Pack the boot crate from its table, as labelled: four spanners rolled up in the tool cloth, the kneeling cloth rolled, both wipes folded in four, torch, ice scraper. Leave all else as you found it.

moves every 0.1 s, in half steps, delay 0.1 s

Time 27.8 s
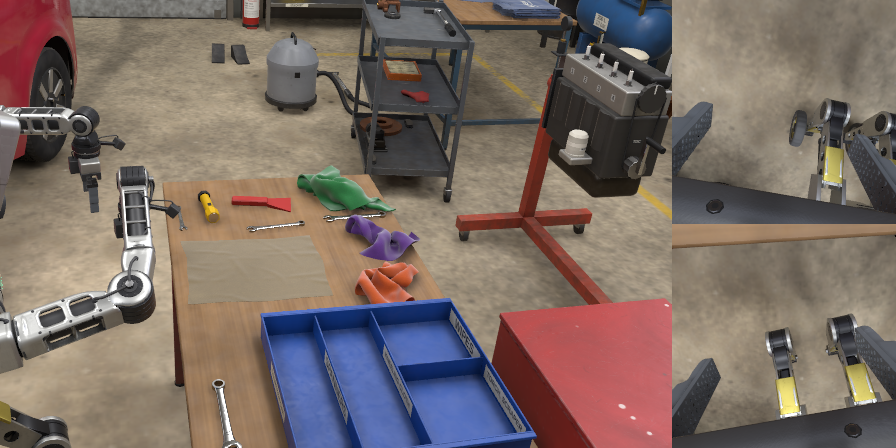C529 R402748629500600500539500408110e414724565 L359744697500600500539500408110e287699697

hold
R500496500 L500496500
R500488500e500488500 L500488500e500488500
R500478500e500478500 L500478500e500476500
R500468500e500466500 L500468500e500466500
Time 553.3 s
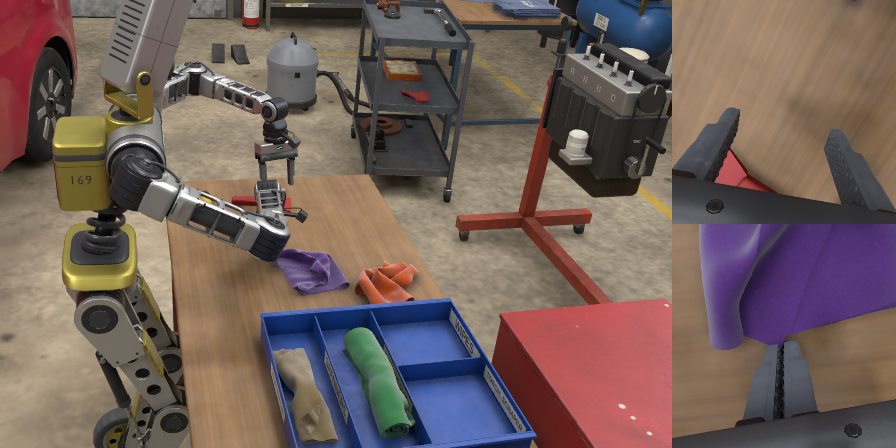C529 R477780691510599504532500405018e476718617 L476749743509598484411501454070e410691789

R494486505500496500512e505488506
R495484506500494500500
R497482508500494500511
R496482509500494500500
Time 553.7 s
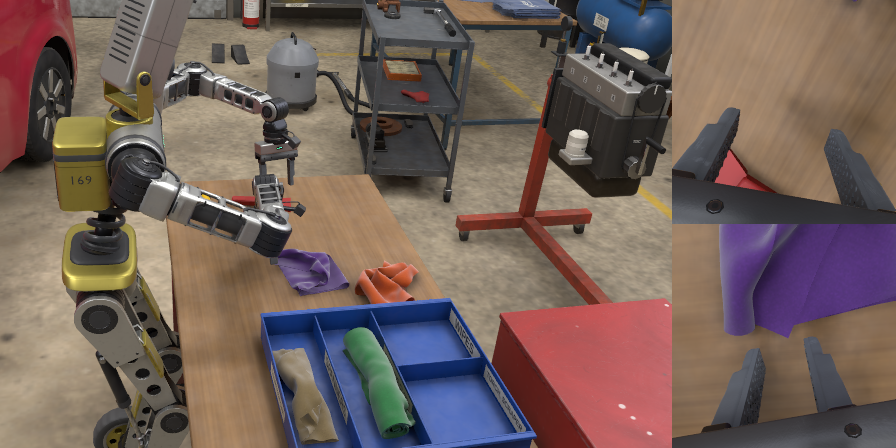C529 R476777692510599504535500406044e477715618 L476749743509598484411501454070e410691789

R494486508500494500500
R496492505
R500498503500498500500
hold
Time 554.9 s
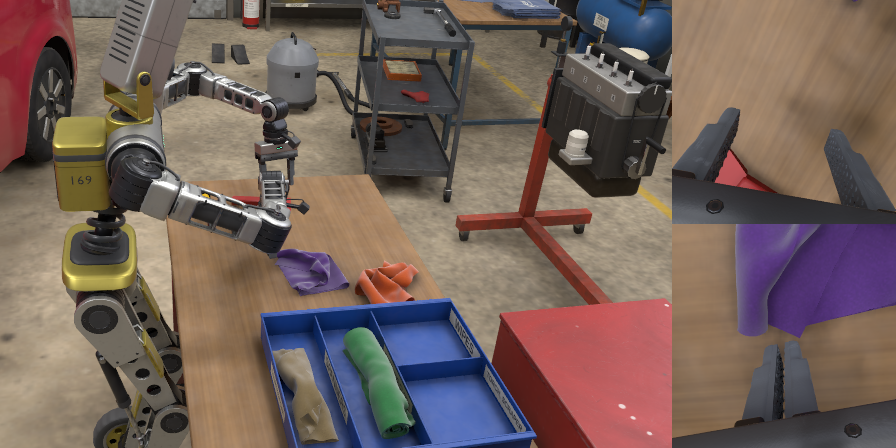C529 R476777694503600501536500407004e476715622 L476749743509598484411501454070e410691789

R504514501499502504500
R503514500
R503516500
R502514501
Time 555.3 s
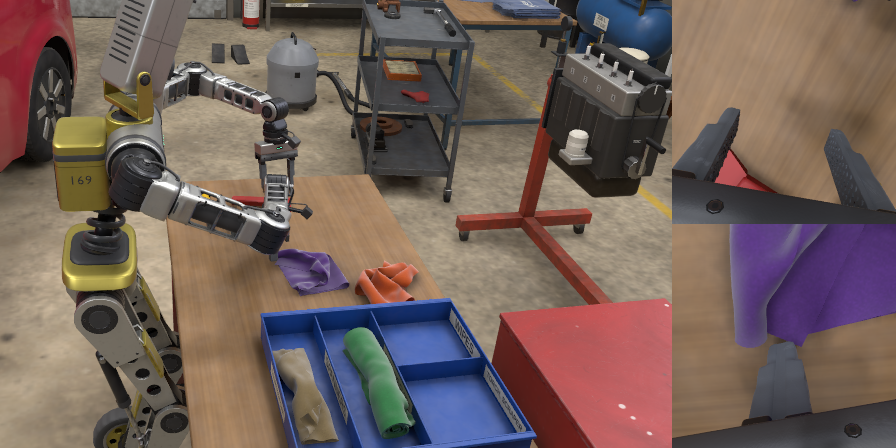C529 R477780695500600500535500407000e476716623 L476749743509598484411501454070e410691789

R500508503
hold
R500500500
hold
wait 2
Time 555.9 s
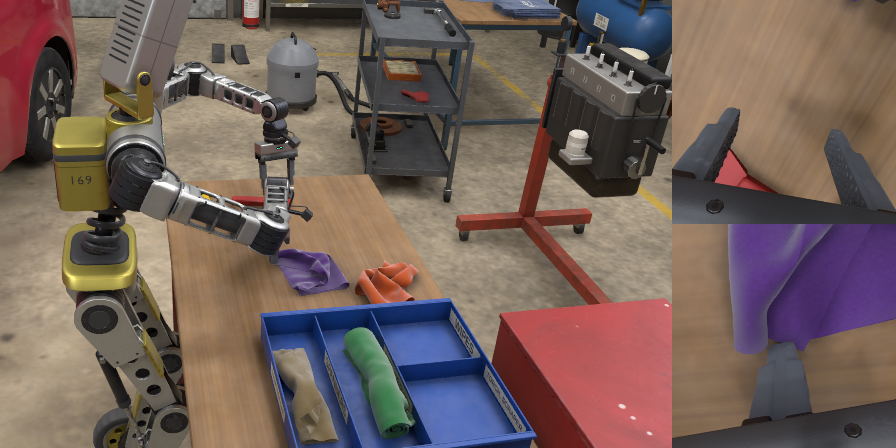C529 R477782695500600500535500407000e475717623 L476749743509598484411501454070e410691789

R500502500
R500504500
R500506500
R498504499
R494504495
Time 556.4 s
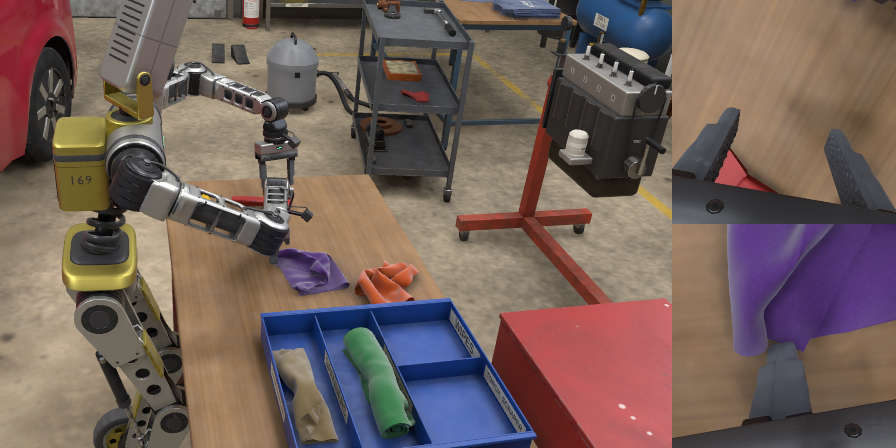C529 R477782695500600500535500406000e475717623 L476749743509598484411501454070e410691789

R490504493
R489504492
R489504492
R489504492
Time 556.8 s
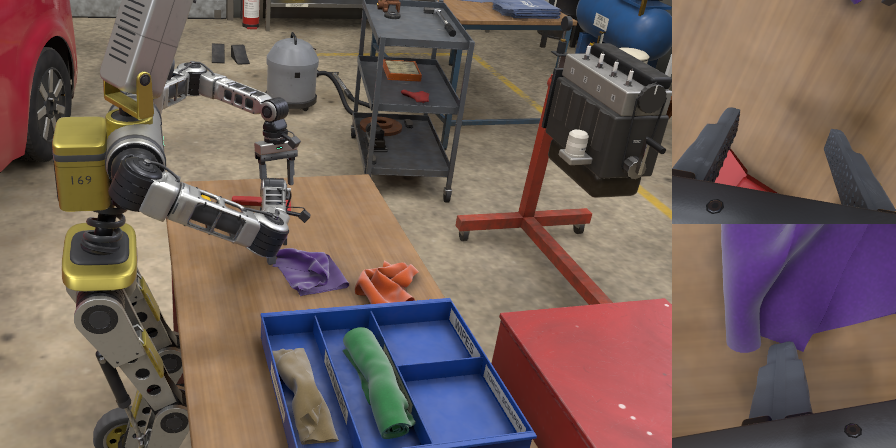C529 R476782694501600501536500407000e475718622 L476749743509598484411501454070e410691789

R489504492
R487504491
R487504491
R489504492
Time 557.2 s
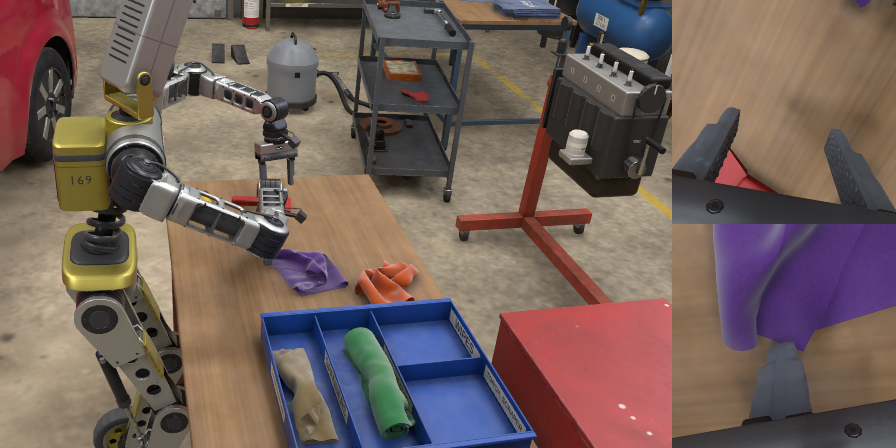C529 R473782692501600501535500407000e475718621 L476749743509598484411501454070e410691789

R492504494
R496504495
hold
hold
hold
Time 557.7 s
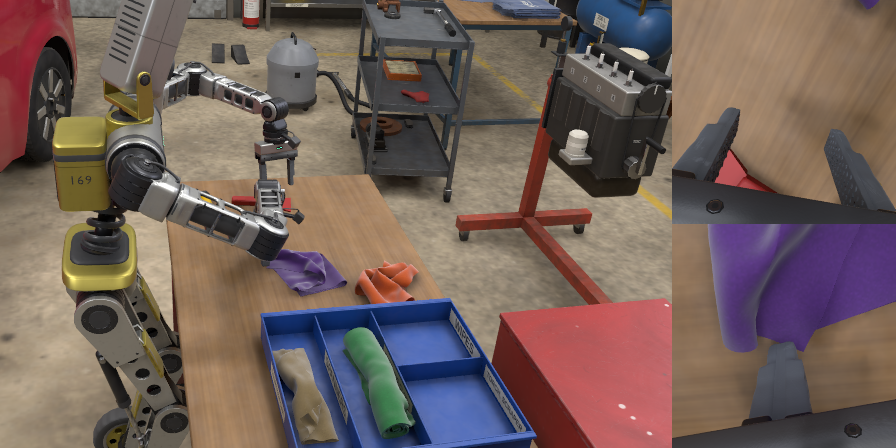C529 R472782692500600501536500407000e475719620 L476749743509598484411501454070e410691789

R501496498
R501490498499500502514
R502484497498498499510
R504482495501496496522
R502482494503492492500
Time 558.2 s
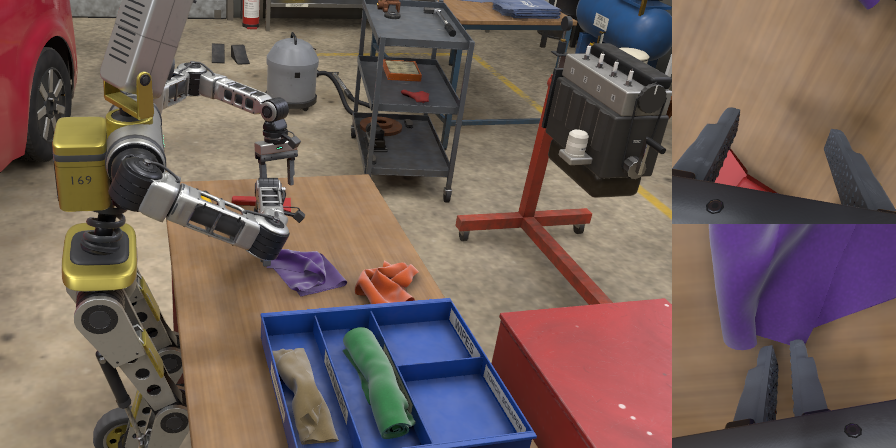C529 R472780691500600500536500407010e475718620 L476749743509598484411501454070e410691789

R503484492503490492518
R503484492503490492500
R505486494503490492500
R502492497
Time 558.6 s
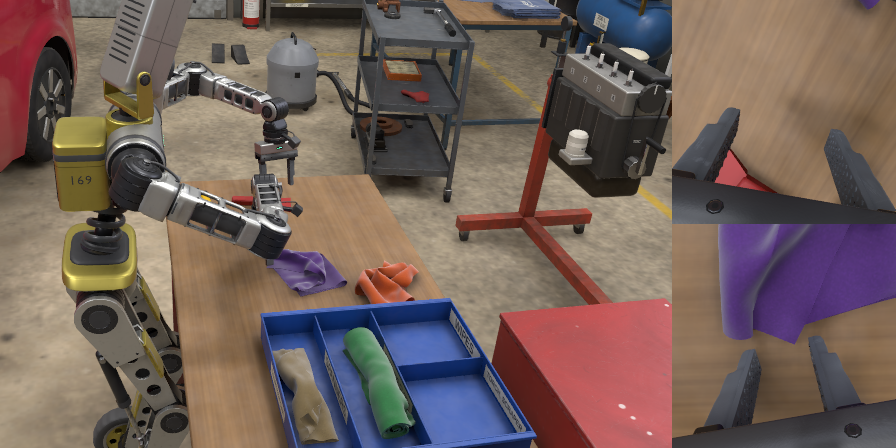C529 R473777690506600502542500409040e477716617 L476749743509598484411501454070e410691789

hold
hold
R501508498499496504496
R501514498498494506491
